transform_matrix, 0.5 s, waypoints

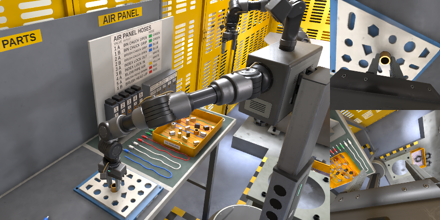R 564 -386 366, 0 0 -100, 0 -100 0, 110. L 371 705 47, 0 0 -100, 94 34 0, 29. Base. Camera -390 1188 936, 60 -62 -50, -71 -70 2
right matrix: 1.000 0.000 0.000 0.564 0.000 -1.000 0.000 -0.386 0.000 0.000 -1.000 0.366; gripper: 0.110
left matrix: -0.343 0.939 -0.001 0.371 0.939 0.343 0.000 0.705 0.000 -0.001 -1.000 0.047; gripper: 0.029
base: 0.000 0.000 0.000

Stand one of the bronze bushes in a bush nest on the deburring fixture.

left matrix: -0.343 0.939 0.000 0.371 0.939 0.343 0.001 0.705 0.001 0.000 -1.000 0.038; gripper: 0.044
